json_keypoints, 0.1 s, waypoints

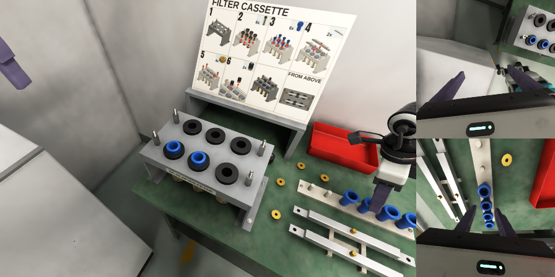R 385 -450 91, -21 -25 -95, 77 -63 0, 56. L 399 389 428, 0 0 -100, 0 -100 0, 128. Base. Head 3 49. Camera 147 4 594, 65 4 -76, 5 -100 0
{"right": {"points": [409.7, -420.4, 205.0, 355.6, -426.3, 91.6, 414.1, -474.3, 91.4]}, "left": {"points": [399.0, 389.0, 547.6, 399.0, 314.9, 427.7, 399.0, 462.9, 427.6]}, "base": [0.0, 0.0, 0.000], "head": [0.054, 0.860]}

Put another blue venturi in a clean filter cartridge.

{"right": {"points": [410.9, -420.4, 179.2, 373.0, -438.9, 65.4, 400.6, -461.5, 65.5]}, "left": {"points": [398.2, 389.0, 547.5, 398.2, 314.9, 427.6, 398.3, 462.9, 427.4]}, "base": [0.0, 0.1, 0.000], "head": [0.057, 0.861]}
